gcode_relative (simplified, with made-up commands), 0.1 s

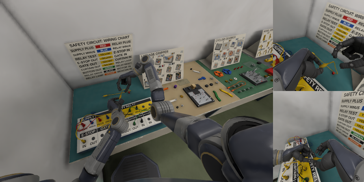R 530 -5 200, -55 34 -76, 52 85 0, 24, tips 15 27 125, 24 66 126, 6 66 125, -10 40 66, -21 39 59. L 506 33 134, 72 -44 -53, -53 -85 -1, 2, tips 16 -33 125, 16 -56 126, 7 -44 67, -10 -41 59, -21 -40 54. Base. Head -11 52. Camera 108 -14 708, 61 -12 -78, -19 -98 0

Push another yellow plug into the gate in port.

T1 G91 G1 X1.9 Y4.0 Z-6.2 A0.1 B0.5 C0.0 S23.7
T2 G91 G1 X0.0 Y0.0 Z0.0 A0.0 B0.0 C0.0 S0.0
